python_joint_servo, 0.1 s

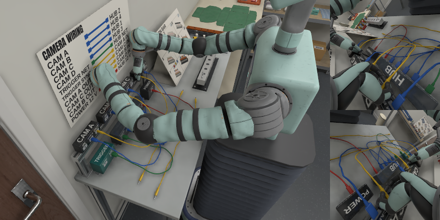R joints 60 17 -22 61 96 -119 -25, 555 -103 138, 9 -28 -96, -10 95 -29, 0, tips 18 31 89, 16 47 91, 6 37 53. L joints 67 30 -47 62 111 -102 -28, 552 119 138, 7 29 -96, 10 95 29, 0, tips 18 -31 90, 16 -46 91, 5 -37 53. Torso joints 330. Base. Camera 129 688 829, 24 -65 -72, -94 -35 0
right.servo_j([1.050, 0.293, -0.389, 1.060, 1.668, -2.086, -0.431])
right.gripper.move(0.000)
right.move_thumb(0.018, 0.031, 0.089)
right.move_index(0.016, 0.047, 0.091)
right.move_middle(0.006, 0.037, 0.053)
left.servo_j([1.164, 0.525, -0.819, 1.089, 1.943, -1.783, -0.486])
left.gripper.move(0.000)
left.move_thumb(0.018, -0.031, 0.090)
left.move_index(0.016, -0.046, 0.091)
left.move_middle(0.005, -0.037, 0.053)
torso.move(0.330)
base.move(0.000, 0.000, 0.000)

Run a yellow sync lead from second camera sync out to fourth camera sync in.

right.servo_j([1.060, 0.289, -0.386, 1.038, 1.656, -2.073, -0.435])
right.move_thumb(0.016, 0.046, 0.081)
right.move_index(0.020, 0.030, 0.076)
right.move_middle(0.006, 0.038, 0.053)
left.servo_j([1.170, 0.519, -0.818, 1.066, 1.938, -1.778, -0.489])
left.move_thumb(0.018, -0.047, 0.081)
left.move_index(0.020, -0.028, 0.076)
